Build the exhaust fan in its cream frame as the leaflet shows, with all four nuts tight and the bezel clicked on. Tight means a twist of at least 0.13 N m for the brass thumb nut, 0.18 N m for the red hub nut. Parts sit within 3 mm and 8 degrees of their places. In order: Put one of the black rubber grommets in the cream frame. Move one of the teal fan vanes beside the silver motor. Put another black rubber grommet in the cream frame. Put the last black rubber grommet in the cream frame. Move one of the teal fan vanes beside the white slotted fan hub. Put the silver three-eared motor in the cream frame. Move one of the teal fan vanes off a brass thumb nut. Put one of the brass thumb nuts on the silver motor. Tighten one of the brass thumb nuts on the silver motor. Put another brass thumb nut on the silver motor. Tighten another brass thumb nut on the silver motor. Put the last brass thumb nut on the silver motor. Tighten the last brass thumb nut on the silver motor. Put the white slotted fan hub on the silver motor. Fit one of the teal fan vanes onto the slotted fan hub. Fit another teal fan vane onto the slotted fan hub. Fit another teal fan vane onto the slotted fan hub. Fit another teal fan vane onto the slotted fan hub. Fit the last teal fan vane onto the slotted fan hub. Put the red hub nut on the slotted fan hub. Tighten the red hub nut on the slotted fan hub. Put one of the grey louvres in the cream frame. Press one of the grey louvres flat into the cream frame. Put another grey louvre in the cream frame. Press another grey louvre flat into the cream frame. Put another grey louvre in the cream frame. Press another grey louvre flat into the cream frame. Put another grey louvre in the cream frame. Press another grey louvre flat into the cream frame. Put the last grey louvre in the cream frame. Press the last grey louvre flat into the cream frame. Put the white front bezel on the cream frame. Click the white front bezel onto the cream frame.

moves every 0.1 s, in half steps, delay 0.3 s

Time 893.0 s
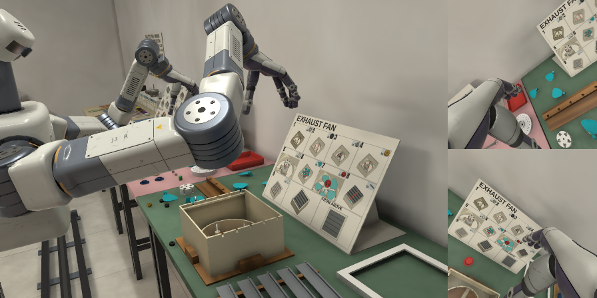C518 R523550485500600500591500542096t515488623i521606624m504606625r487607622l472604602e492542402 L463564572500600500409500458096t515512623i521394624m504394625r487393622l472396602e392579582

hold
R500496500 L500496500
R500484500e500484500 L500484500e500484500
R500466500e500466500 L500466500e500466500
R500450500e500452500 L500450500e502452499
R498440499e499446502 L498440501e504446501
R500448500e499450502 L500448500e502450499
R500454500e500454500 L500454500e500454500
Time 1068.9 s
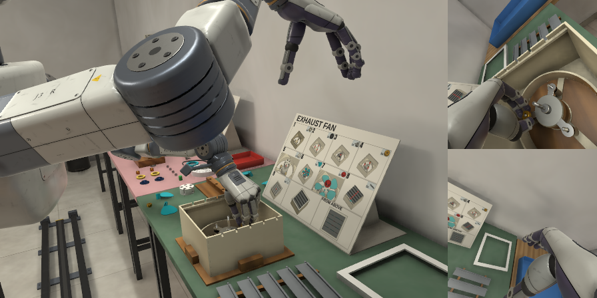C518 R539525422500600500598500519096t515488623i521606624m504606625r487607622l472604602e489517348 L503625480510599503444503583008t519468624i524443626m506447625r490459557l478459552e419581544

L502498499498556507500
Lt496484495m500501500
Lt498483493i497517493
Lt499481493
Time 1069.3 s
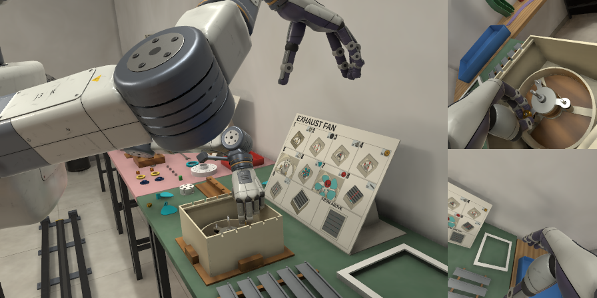C518 R539525422500600500598500519096t515488623i521606624m504606625r487607622l472604602e489517349 L504625480502600496494504600006t516467624i524442626m506450623r490457556l478458551e431579538

Lt501480493i496519493m500503499
Lt503491498i497510497m500502500
Lt503502501i499500500m500500499
Lt503505501i499497500m500497500
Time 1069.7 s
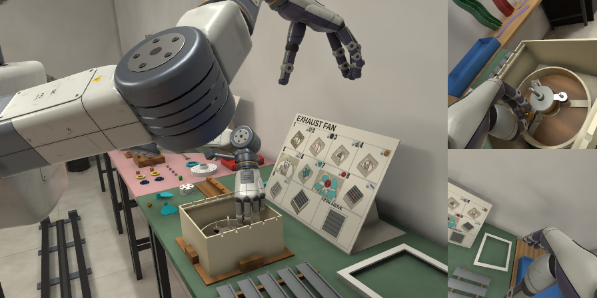C518 R539525422500600500598500519096t515488623i521606624m504606625r487607622l472604602e489517349 L504625479500600495505505600002t509464622i525442626m506451623r489457556l478458551e434579536

Lt503506501i500495500m500495500
Lt503511500i500490499m500484501r500501502l500501501
Lt503512501i499489499m500480502r500502504l501502503
Lt502505501i499493499m500481501r501503505l501502506
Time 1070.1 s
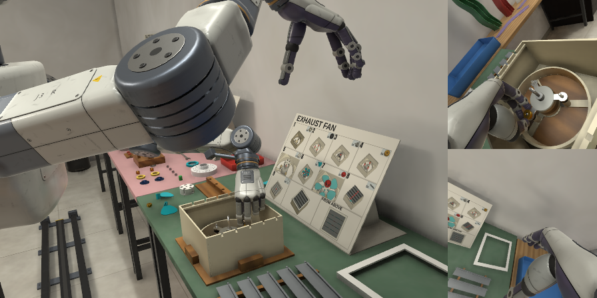C518 R539525422500600500598500519096t515488623i521606624m504606625r487607622l472604602e489517349 L504625480500600495505505600007t511467623i525440626m506450623r489457556l478458551e434579536

Lt502500501i499498500m500493501r500501506l500501504
L500502500500492500500i499501500m501500500r500500504
L500502500500478500500r500500504l500500502
L499494502501472498500m500502500r500500502
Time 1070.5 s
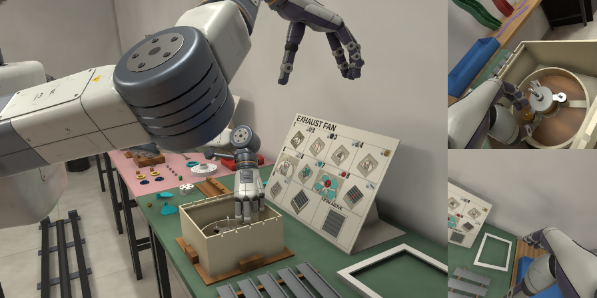C518 R539525422500600500598500519096t515488623i521606624m504606625r487607622l472604602e489517349 L504624480500600495505505600033t514477624i524430625m506429625r490460560l479460555e434579536

L499482502501480498500r500500502
L500474500l501500501
L502472499r500500501
L501478498l500500501
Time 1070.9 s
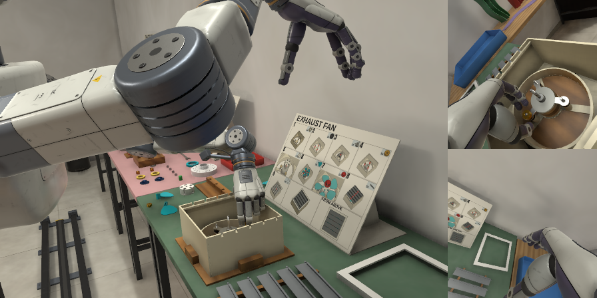C518 R539525421500600500598500519096t515488623i521606624m504606625r487607622l472604602e489517349 L504624480501600496494504600030t515475624i524431625m506431625r490460565l478460557e431579538

hold
L498498501l500501501
hold
hold
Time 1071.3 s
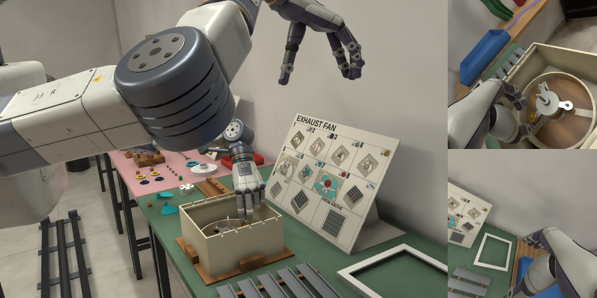C518 R539525421500600500598500519096t515488623i521606624m504606625r487607622l472604602e489517349 L504619480502600496490504599029t515475624i523431625m506431625r490460566l478460559e431578539

L501472502
L501444510500496500500
L501430543500488500500
L500440579498480501500
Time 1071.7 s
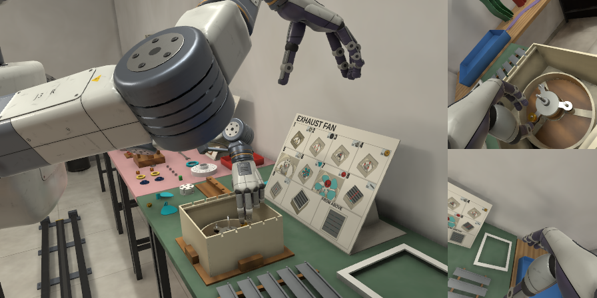C518 R539525422500600500598500519096t515488623i521606624m504606625r487607622l472604602e489517349 L503619480502600496491504599029t515475624i523431625m506431625r490460566l478461559e430578540

L499462608498472501500
L500482618500470500500
L499496624501468502500e445472543
L499502622501468502500
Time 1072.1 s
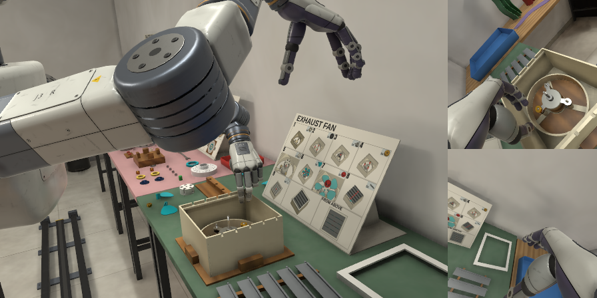C518 R539525421500600500598500519096t515488623i521606624m504606625r487607622l472604602e489517348 L504607490502600496481504598029t515475624i523431625m506431625r490460566l478461559e428573544

L499510622501468502500
L498516620500468500500
L498524620500468500500
L500528620500468500500
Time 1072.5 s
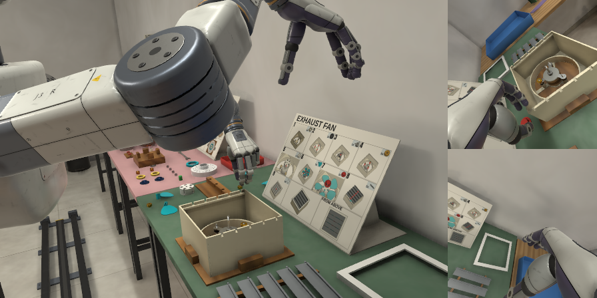C518 R539525422500600500598500519096t515488623i521606624m504606625r487607622l472604602e489517348 L503606514502600496460504592029t515475624i523431625m506431625r490460566l478461559e418568553

L500536618500470500500
L499540616500470500500
L498546612502470499500
L500550612502470499500
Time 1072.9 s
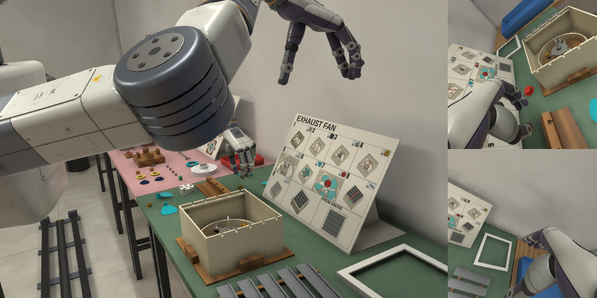C518 R539525422500600500598500519096t515488623i521606624m504606625r487607622l472604602e489517348 L503611537503600496442505581029t515475624i523431625m506431625r490460566l478461559e410566556

L499552610502470501500e509502496
L499550601501474502500e521502493
L498548573502482499500
L500546539502490499500
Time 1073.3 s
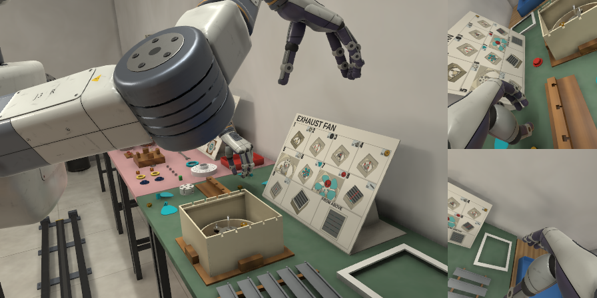C518 R539525421500600500598500519096t515488623i521606624m504606625r487607622l472604602e489517348 L503620559503600497427505568029t515475624i523431625m506431625r490460566l478461559e408567557

L502530514
L501512504500498500500
L500500500
hold
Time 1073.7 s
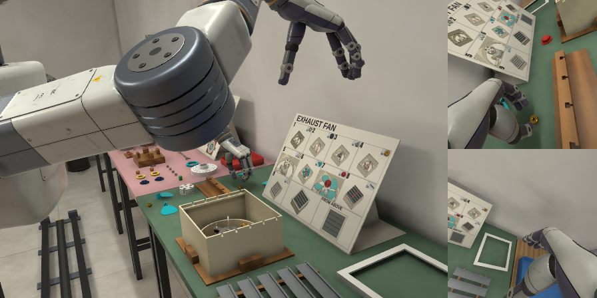C518 R539525422500600500598500519096t515488623i521606624m504606625r487607622l472604602e489517349 L503629572503600497419504559029t515475624i523431625m506431625r490460566l478461559e412568555

hold
hold
L499514498502500499500
L497526497
L497530497
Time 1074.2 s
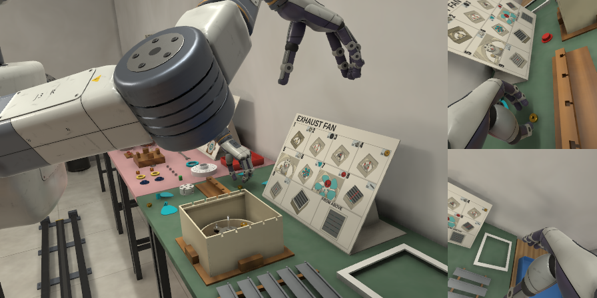C518 R539525422500600500598500519096t515488623i521606624m504606625r487607622l472604602e489517349 L503630572503600497419504558029t515475624i523431625m506431625r490460566l478461559e413569554

L500524500
L500520500
L500516500
hold
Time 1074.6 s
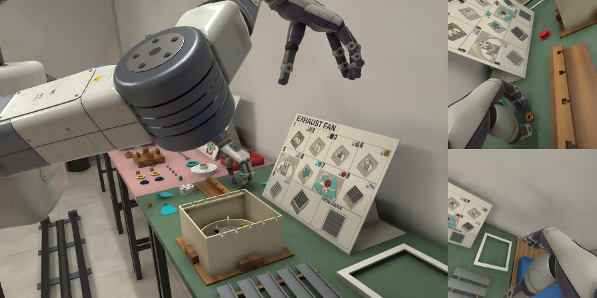C518 R539525421500600500598500519096t515488623i521606624m504606625r487607622l472604602e489517349 L502633572503600498419504558029t515475624i523431625m506431625r490460566l478461559e413570554

hold
hold
hold
Lt500495500i500505500m500504500
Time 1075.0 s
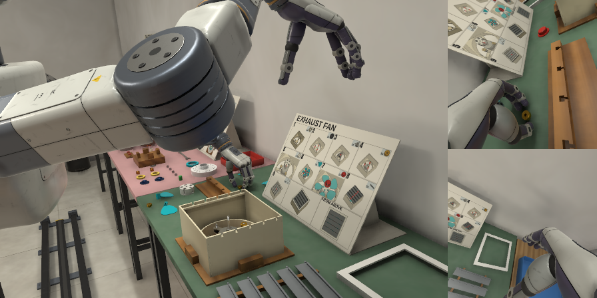C518 R539525421500600500598500519096t515488623i521606624m504606625r487607622l472604602e489517349 L502636572504600498419504558030t515475624i523431625m506431625r490460566l478461559e414571553

hold
Lt500495500i500505500m500504500
Lt500495500i500505500m500504500
Lt500495500i500505500m500504500
Lt500495500i500506500m500504500
Lt500495500i500506500m500504501
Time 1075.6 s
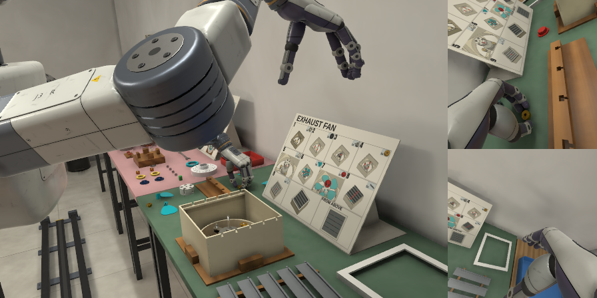C518 R539525421500600500598500519096t515488623i521606624m504606625r487607622l472604602e489517349 L502636572503600498419504558022t515472624i523435625m506435625r490460566l478461559e414571553

Li500502500m500504501
Lt500499499i500500499m500505500
Lt501494499i499504499m500502499
Lt501490497i499506498m500503498r500500499l501500499
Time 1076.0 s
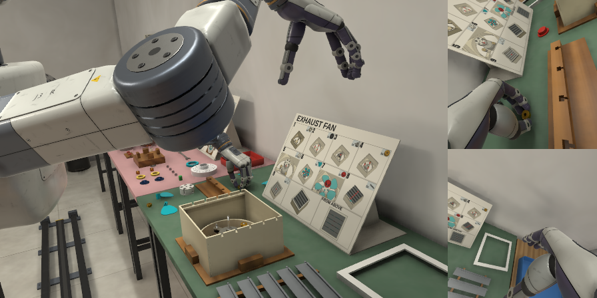C518 R539525421500600500598500519096t515488623i521606624m504606625r487607622l472604602e489517349 L502636572503600498419504558013t515468625i524441626m506440625r490460566l478461559e414571553

Lt501486496i499508498m500504497r500500497l501500497
Lt501485495m500505497
Lr500500497l501500497
L500492500i498507498r500500497l501499497
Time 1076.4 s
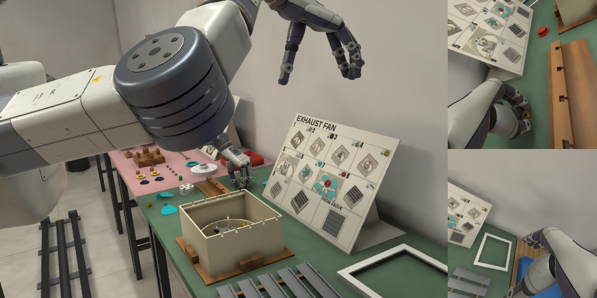C518 R539525421500600500598500519096t515488623i521606624m504606625r487607622l472604602e489517349 L502636572503600498419504558011t515468625i524442626m506442626r490460566l479461559e414571553

L499482498500498500500t503488497
L499470482500492500500i498508497r500500497l500500498
L498462459500482500500r500499497l500500498
L493452434500472500500
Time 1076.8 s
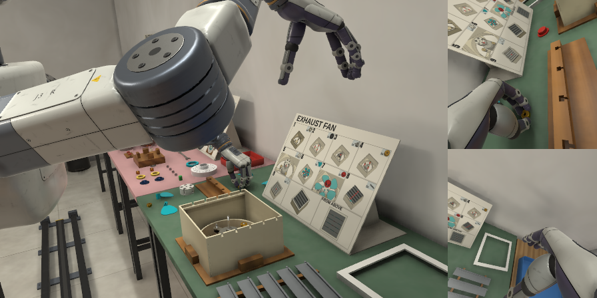C518 R539525421500600500598500519096t515488623i521606624m504606625r487607622l472604602e489517349 L502636572503600498419504558009t514465624i524442626m506441625r490460562l479461555e414571553

L490448414500464500500
L490446399500462500500r500499498l500499499
L491444393498460499500
L491444393498458499500
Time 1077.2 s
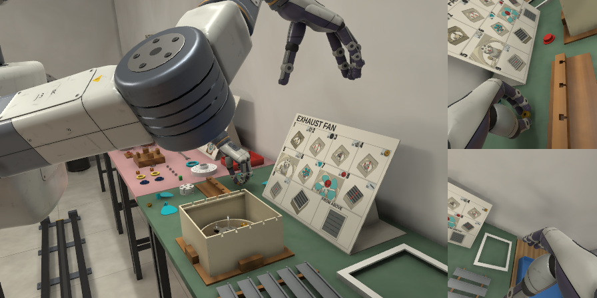C518 R539525422500600500598500519096t515488623i521606624m504606625r487607622l472604602e489517349 L502629565503600499413503549009t514466625i524443626m506442625r490459558l479460553e404569557

L490446391498458499500t504488496r499499499l500499499
L490452391498458501500
L490456389498456501500
L492462388498454501500e537534482
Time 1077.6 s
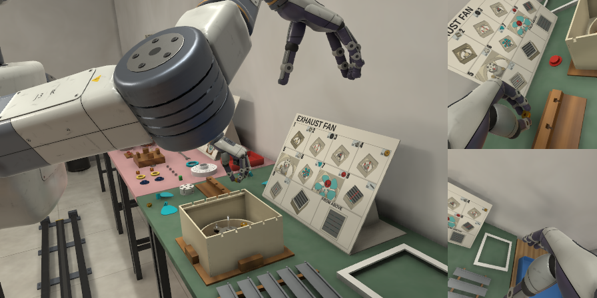C518 R539525422500600500598500519096t515488623i521606624m504606625r487607622l472604602e489517349 L500618546504600500403504525009t514466625i524443626m506442625r490458557l479459552e394561561

L492466388500454500500
L492474388500454500500
L490482383500452500500
L490490383500452500500
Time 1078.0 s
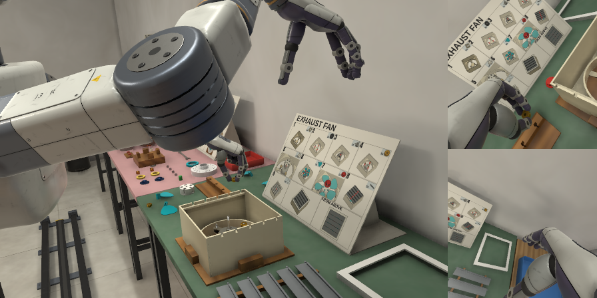C518 R539525422500600500598500519096t515488623i521606624m504606625r487607622l472604602e489517349 L498610524504600501400504496009t515466624i524442626m506442625r490458556l478459551e397564560

L490496383501452502500
L490502383501452502500
L489506385499456502500e599548394
L491506403499464502500e594498432
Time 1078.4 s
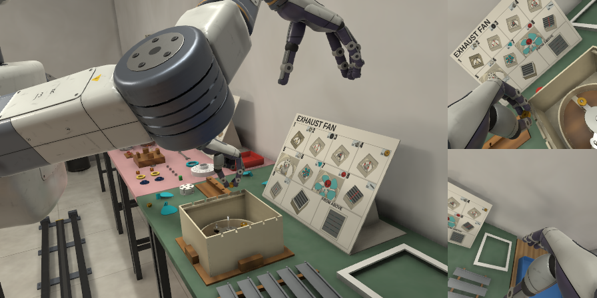C518 R539525422500600500598500519096t515488623i521606624m504606625r487607622l472604602e489517349 L496606502504600502407505465009t515466624i524442626m506442625r490458556l478459551e412578549

L495506427501474502500e603424484
L495506450501478502500e601382507
L495508456501480502500e592384497
L495518456499480502500e575416472
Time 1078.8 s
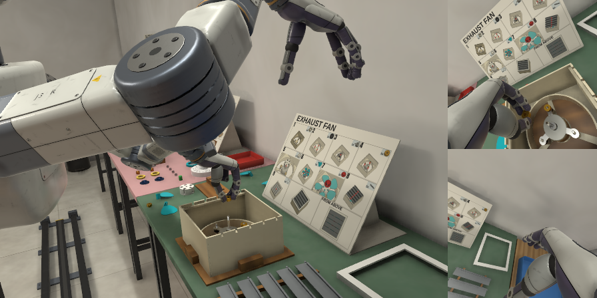C518 R539525421500600500598500519096t515488623i521606624m504606625r487607622l472604602e489517349 L494606480504600502421504439009t515466624i524442626m506442625r490458556l478459551e431586531

L495544450501478502500e556466452
L495566456501480502500e536500449
L497568472e520506466
L497552490e510496489
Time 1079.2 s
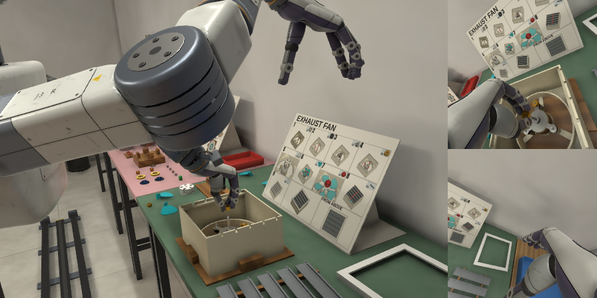C518 R539525422500600500598500519096t515488623i521606624m504606625r487607622l472604602e489517349 L493608471504600503430505429009t515466624i524442626m506442625r490458556l478459551e448566530

L500524500498500501500
hold
L500500500
hold
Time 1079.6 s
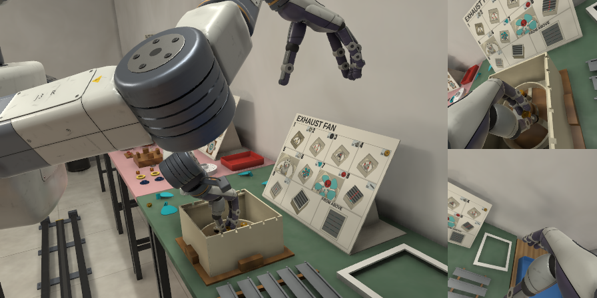C518 R539525421500600500598500519096t515488623i521606624m504606625r487607622l472604602e489517349 L492620465503600504437505423009t515466624i524442626m506442625r490458556l478459551e454566523

hold
L501502502497500497500
L499506502494500493500
L498510501
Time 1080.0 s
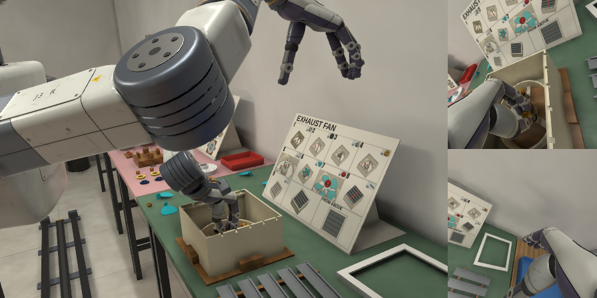C518 R539525421500600500598500519096t515488623i521606624m504606625r487607622l472604602e489517349 L492621465502600503437504423009t515466624i524442626m506442625r490458556l478459551e454566523

L500510500
L502512499
L500512500
hold
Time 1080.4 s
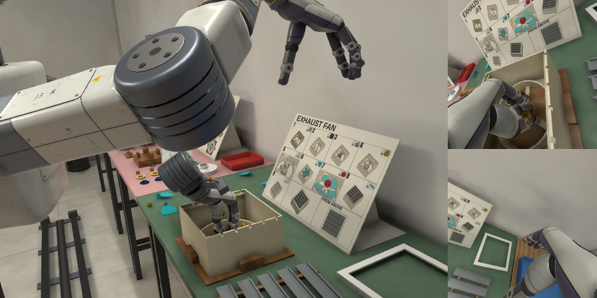C518 R539525422500600500598500519096t515488623i521606624m504606625r487607622l472604602e489517349 L492622465505600501437504423009t515466624i524442626m506442625r490458556l478459551e452566524

L500504500
L500502500
hold
hold
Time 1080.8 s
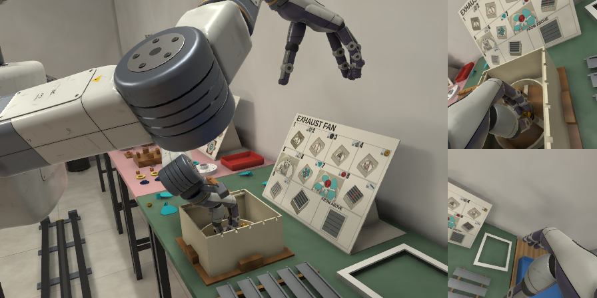C518 R539525421500600500598500519096t515488623i521606624m504606625r487607622l472604602e489517349 L492624465505600501437504423009t515466624i524442626m506442625r490458556l478459551e452567524

hold
Le483530498
Le470554497
Le463564493
Le464562489
Le462560487
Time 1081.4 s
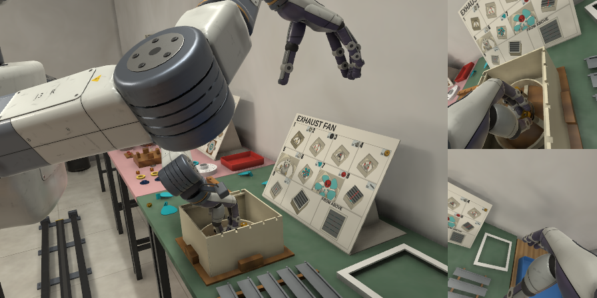C518 R539525421500600500598500519096t515488623i521606624m504606625r487607622l472604602e489517349 L492624465505600501437504423009t515466624i524442626m506442625r490458556l478459551e451569524

L500502500504514501500e474538494
L501502498512534505500
L503500497517568508500
L504500499517598510500e490442567
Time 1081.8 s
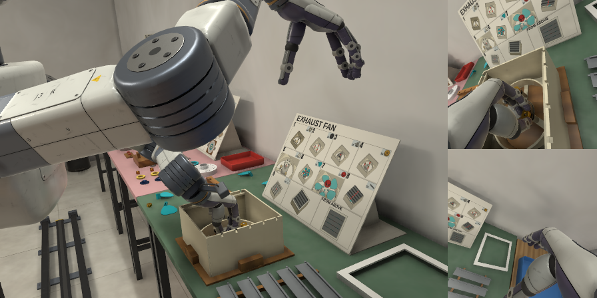C518 R539525422500600500598500519096t515488623i521606624m504606625r487607622l472604602e489517349 L492624465505600501437504423009t515466624i524442626m506442625r490458556l478459551e444581522

L502500499510618508500
L501500502499624504500e449422606
L499500502494624502500t501487496i498508497m500503499r500499499
L499500502494626502500
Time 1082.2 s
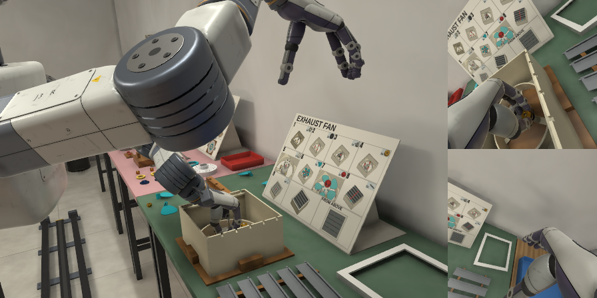C518 R539525421500600500598500519096t515488623i521606624m504606625r487607622l472604602e489517349 L492624465502600509411506454009t515466624i524443625m506442625r490458556l478459551e442577528

L499500502498616499500e471418557
L499500502501604498500
L498500501503592495500
L498500501506582492500e529424499
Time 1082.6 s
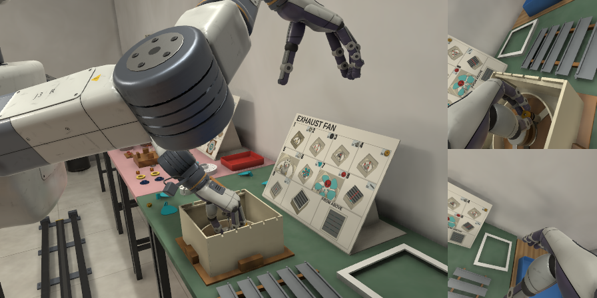C518 R539525422500600500598500519096t515488623i521606624m504606625r487607622l472604602e489517348 L492624465505600506406503535009t515466624i524443625m506442625r490457556l478459551e433563546

L498500501507574488500e533426491
L498500501508568483500
L498500501508562483500
L500500500506542490500
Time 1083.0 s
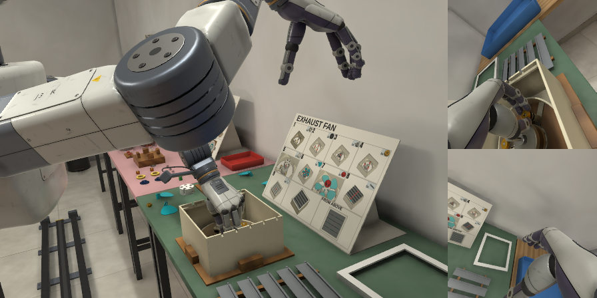C518 R539525422500600500598500519096t515488623i521606624m504606625r487607622l472604602e488517349 L492624465511599503447503585009t514466624i524443625m506441625r490457556l478459551e435547550

hold
hold
hold
L502500499500492500500t502491497i499506498
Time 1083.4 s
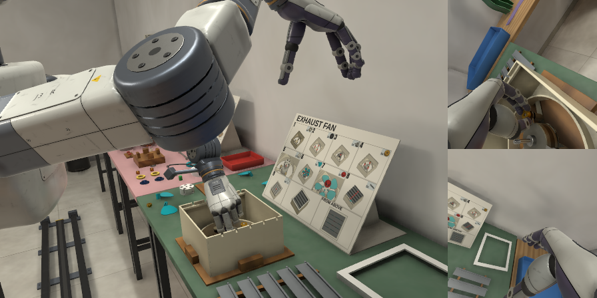C518 R539525421500600500598500519096t515488623i521606624m504606625r487607622l472604602e489517349 L492624465521598501484502599009t514466624i524443625m506441625r490457556l478459551e439539548

L502500499499480504500t501497499i500502499m500501499
L502500499494458510500t500501500i500499500m500499500e486524508
L502500501491440515500t500503500i500496500m500496500e469552516
L502500501489430515500t500504500i500494500m500494500
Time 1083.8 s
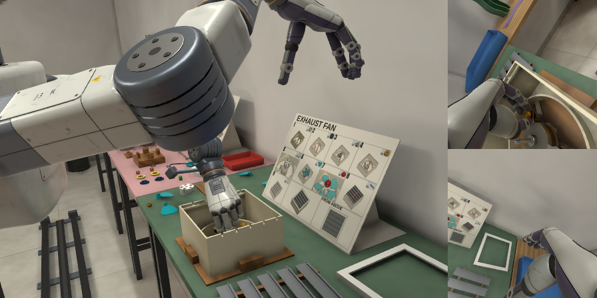C518 R539525422500600500598500519096t515488623i521606624m504606625r487607622l472604602e489517349 L492624465521598501485502599009t515466624i524443625m506442625r490457556l478459551e439539548

L502500501491424513500t501505500i500492500m500494500r500502504l500500503
L502500499492416508500t501502500i499494500l500501503
L501500498495410503500i499498500m500499500r500502507l501502506
L501500498496398501500r500500504l500501504e503574470
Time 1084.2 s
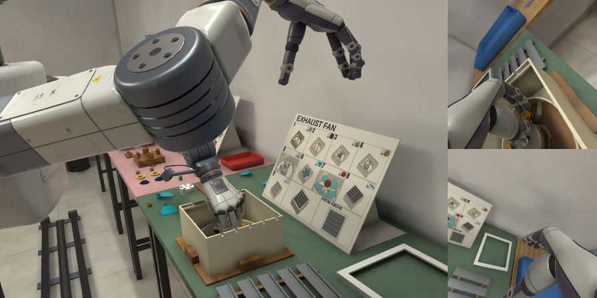C518 R539525421500600500598500519096t515488623i521606624m504606625r487607622l472604602e489517349 L492624465512599503452503587016t514469624i525439625m506438625r490457556l478459551e435547550

L501500498498386501500r500500504
L503500497503378497500l500500502
L503502495510376497500r500500502e566578394
L500500494514394498500r500500502
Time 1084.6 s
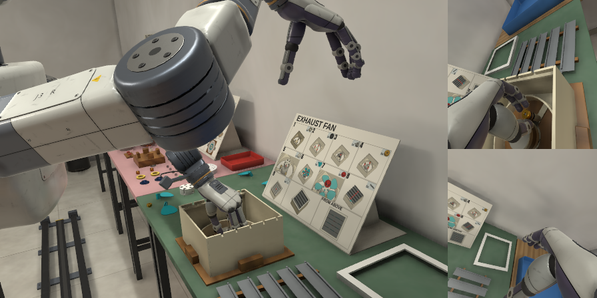C518 R539525422500600500598500519096t515488623i521606624m504606625r487607622l472604602e489517349 L492624465506600504411503545022t515472624i524435625m506435625r490459562l478460556e432560548

L498500494515420500500l501500501
L499500496511438503500r500501501
L498502494509442504500e554488436
L500504494510440506500l500501501e590414442
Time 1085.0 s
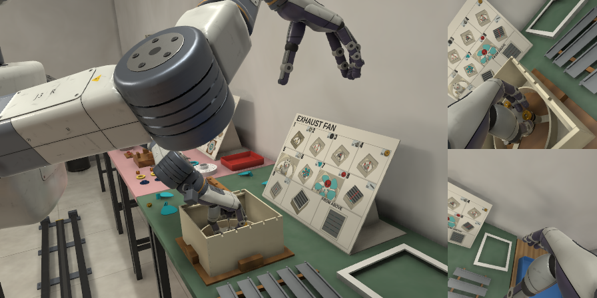C518 R539525422500600500598500519096t515488623i521606624m504606625r487607622l472604602e489517349 L493624465502599510406505468022t515472624i524435625m506435625r490459565l478460558e442575532

L506502498513430509500e607368433
L507498504512418513500e592374423
L505496503509430512500e557418434
L502496499504460507500
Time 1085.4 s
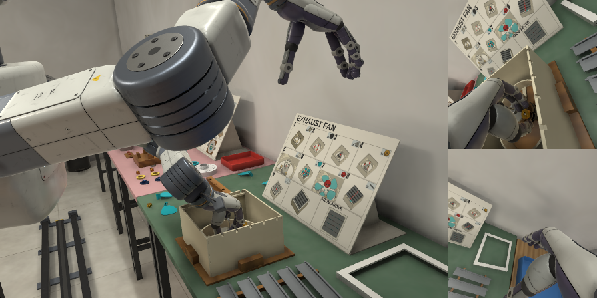C518 R539525422500600500598500519096t515488623i521606624m504606625r487607622l472604602e489517349 L492624464495599515427507432022t515472624i524435625m506435625r490460566l479461559e453573519

hold
hold
hold
L500500500t500495500i500504500m500504500
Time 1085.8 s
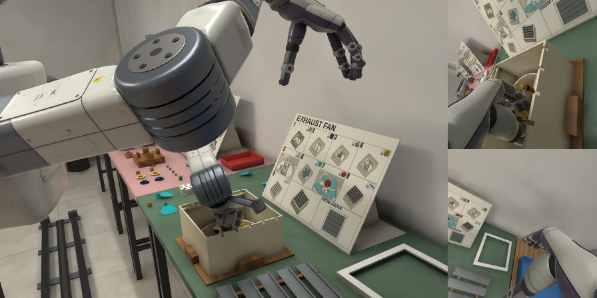C518 R539525421500600500598500519096t515488623i521606624m504606625r487607622l472604602e489517348 L493624465482597516461508408022t515472624i524435625m506435625r490460566l478461560e465555508

hold
Lt500495500i500504500m500505500
Lt500495500i500504500m500505500
Lt499500500i500504500m500505500
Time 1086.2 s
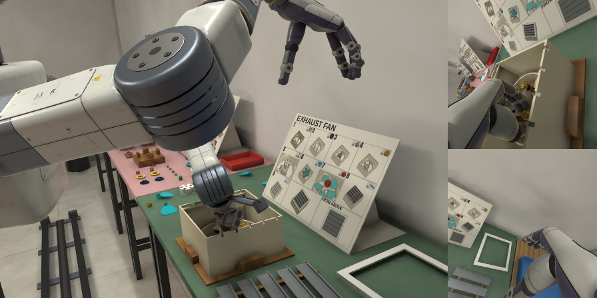C518 R539525422500600500598500519096t515488623i521606624m504606625r487607622l472604602e489517349 L493624465481597516462508408020t515471624i524436625m506436625r490460566l478461560e465555507

Li500499500m500502500
Lt500493498i499502499m500502499l501499499
L500500500t501485495i499504498m500504497r500500497l501499498
Lt502486496l501500497
Lt501490497r500500497l501500497
